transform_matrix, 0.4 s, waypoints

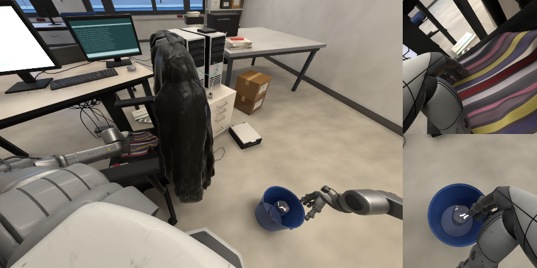R 540 -272 477, -44 27 -86, 88 -7 -47, 91, tips 10 -3 134, 25 105 136, 7 105 136, -11 105 132. L 361 749 478, 1 2 -100, -67 -74 -2, 104, tips 8 19 129, 25 -120 129, 7 -122 131, -12 -119 128. Camera 121 43 1177, 59 37 -72, 53 -85 0
right matrix: 0.189 0.879 -0.438 0.540 0.961 -0.074 0.267 -0.272 0.202 -0.471 -0.859 0.477; gripper: 0.091; thumb: 0.010 -0.003 0.134; index: 0.025 0.105 0.136; middle: 0.007 0.105 0.136; ring: -0.011 0.105 0.132
left matrix: 0.739 -0.673 0.009 0.361 -0.673 -0.739 0.019 0.749 -0.006 -0.020 -1.000 0.478; gripper: 0.104; thumb: 0.008 0.019 0.129; index: 0.025 -0.120 0.129; middle: 0.007 -0.122 0.131; ring: -0.012 -0.119 0.128

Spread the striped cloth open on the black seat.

right thumb: 0.010 -0.002 0.134; ring: -0.011 0.105 0.131
left matrix: 0.741 -0.671 0.013 0.355 -0.671 -0.741 0.018 0.744 -0.003 -0.022 -1.000 0.472; thumb: 0.007 0.024 0.124; index: 0.025 -0.123 0.128; middle: 0.006 -0.124 0.128; ring: -0.012 -0.124 0.125
